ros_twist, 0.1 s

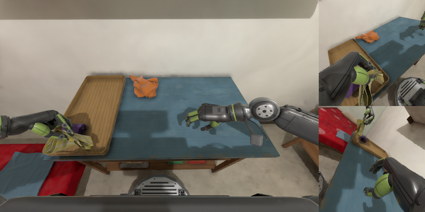R 337 -152 894, 8 29 -95, 25 92 30, 50, tips 15 14 124, 24 79 125, 6 80 125, -10 40 66, -22 39 59. L 273 314 953, -12 -41 -90, -96 28 0, 0, tips 12 -36 126, 25 -49 125, 3 -52 126, -10 -43 56, -22 -41 51. Base. Head 0 51. Camera 95 1 1331, 62 0 -78, 0 -100 0

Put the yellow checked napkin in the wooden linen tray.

right_twist: {linear: {x: 0.000, y: 0.000, z: 0.000}, angular: {x: 0.00, y: 0.00, z: 0.00}}
right_gripper: {position: 0.051}
right_thumb: {thumb_x: 0.000, thumb_y: 0.000, thumb_z: 0.000}
right_index: {index_x: 0.000, index_y: 0.000, index_z: 0.000}
right_middle: {middle_x: 0.000, middle_y: 0.000, middle_z: 0.000}
right_ring: {ring_x: 0.000, ring_y: 0.000, ring_z: 0.000}
right_little: {little_x: 0.000, little_y: 0.000, little_z: 0.000}
left_twist: {linear: {x: 0.011, y: 0.030, z: 0.006}, angular: {x: -0.26, y: 0.17, z: -0.31}}
left_gripper: {position: 0.000}
left_thumb: {thumb_x: 0.000, thumb_y: 0.000, thumb_z: 0.000}
left_index: {index_x: 0.000, index_y: 0.000, index_z: 0.000}
left_middle: {middle_x: 0.000, middle_y: 0.000, middle_z: 0.000}
left_ring: {ring_x: 0.000, ring_y: 0.000, ring_z: 0.000}
left_little: {little_x: 0.000, little_y: 0.000, little_z: 0.000}
cmd_vel: {linear: {x: 0.000, y: 0.000}, angular: {z: 0.00}}
head: {pan: 0.00, tilt: 0.00}
